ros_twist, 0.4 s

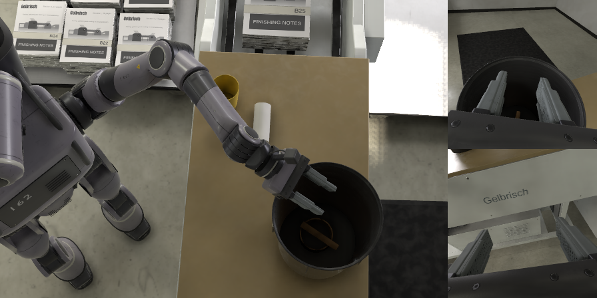R 297 -323 1161, 65 59 -48, 67 -74 0, 94. L 648 453 1406, 86 31 -41, 32 -95 -6, 46. Camera 838 98 2827, -27 18 -94, 65 75 -4

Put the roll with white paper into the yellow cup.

right_twist: {linear: {x: 0.000, y: 0.000, z: 0.000}, angular: {x: 0.00, y: 0.00, z: 0.00}}
right_gripper: {position: 0.094}
left_twist: {linear: {x: -0.155, y: 0.020, z: 0.031}, angular: {x: 0.54, y: 0.42, z: 0.12}}
left_gripper: {position: 0.055}
